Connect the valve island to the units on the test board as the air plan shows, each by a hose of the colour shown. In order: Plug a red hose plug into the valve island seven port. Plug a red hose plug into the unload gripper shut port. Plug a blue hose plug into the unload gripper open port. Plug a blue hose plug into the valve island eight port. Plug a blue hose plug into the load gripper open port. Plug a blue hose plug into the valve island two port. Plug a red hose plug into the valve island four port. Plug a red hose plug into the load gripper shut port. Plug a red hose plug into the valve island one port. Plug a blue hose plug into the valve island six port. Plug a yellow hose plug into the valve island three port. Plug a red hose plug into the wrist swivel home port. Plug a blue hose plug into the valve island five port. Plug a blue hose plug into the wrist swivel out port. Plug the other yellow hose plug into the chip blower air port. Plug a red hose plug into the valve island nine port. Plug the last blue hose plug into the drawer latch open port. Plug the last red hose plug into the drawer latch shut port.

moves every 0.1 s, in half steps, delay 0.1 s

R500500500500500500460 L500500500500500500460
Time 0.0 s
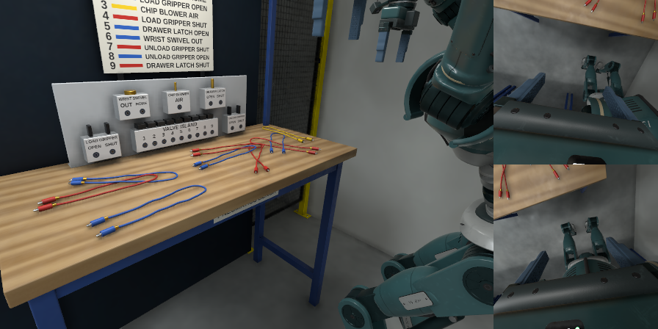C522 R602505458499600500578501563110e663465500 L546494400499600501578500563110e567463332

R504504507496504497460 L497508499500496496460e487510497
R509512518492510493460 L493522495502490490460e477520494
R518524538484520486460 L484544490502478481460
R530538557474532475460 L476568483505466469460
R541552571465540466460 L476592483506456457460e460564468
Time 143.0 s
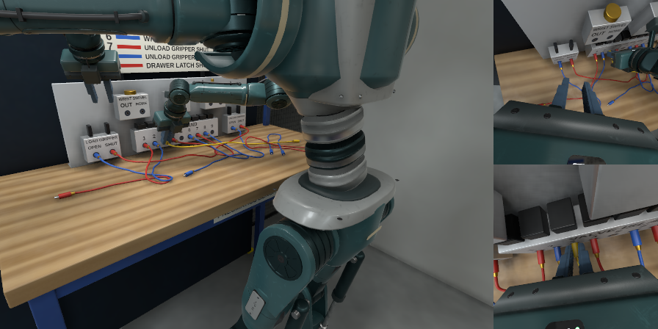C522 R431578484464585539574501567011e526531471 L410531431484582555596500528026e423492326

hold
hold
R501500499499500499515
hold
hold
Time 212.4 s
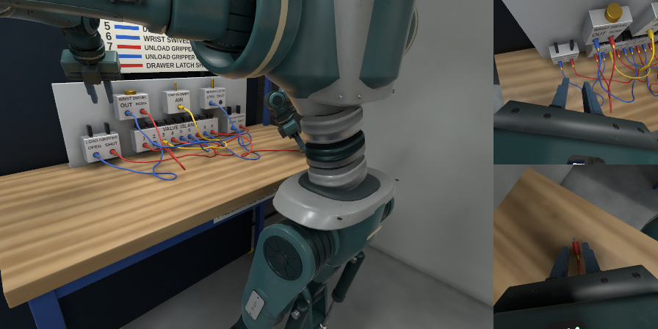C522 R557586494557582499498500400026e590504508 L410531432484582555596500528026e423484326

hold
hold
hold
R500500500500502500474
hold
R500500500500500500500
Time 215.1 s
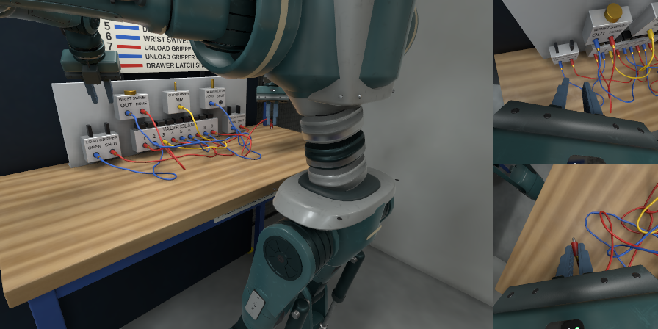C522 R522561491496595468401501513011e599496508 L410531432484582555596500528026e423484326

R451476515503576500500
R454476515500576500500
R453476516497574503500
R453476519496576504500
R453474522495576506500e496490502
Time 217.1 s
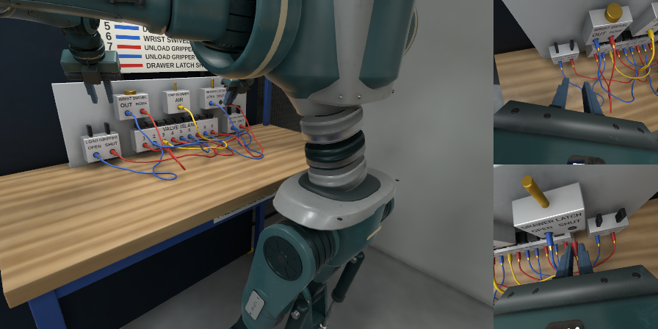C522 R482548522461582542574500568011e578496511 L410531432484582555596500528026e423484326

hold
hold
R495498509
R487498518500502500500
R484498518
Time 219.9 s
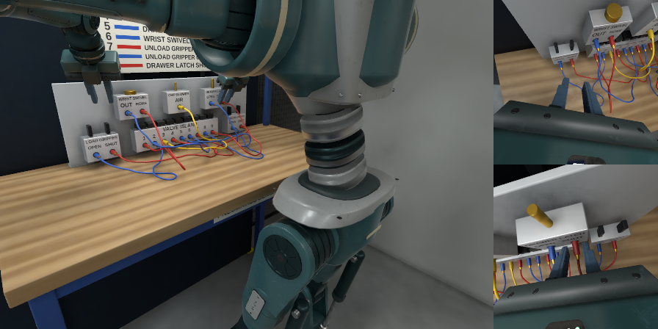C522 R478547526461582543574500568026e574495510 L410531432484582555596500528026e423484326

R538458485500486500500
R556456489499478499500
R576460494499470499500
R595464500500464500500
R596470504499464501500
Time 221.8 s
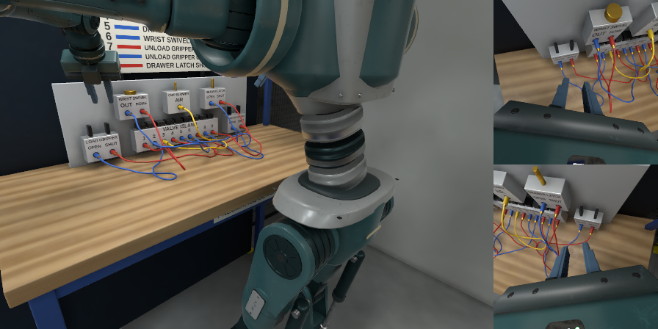C522 R512530524447582521538501593026e616489502 L410531432484582555596500528026e423484326

done
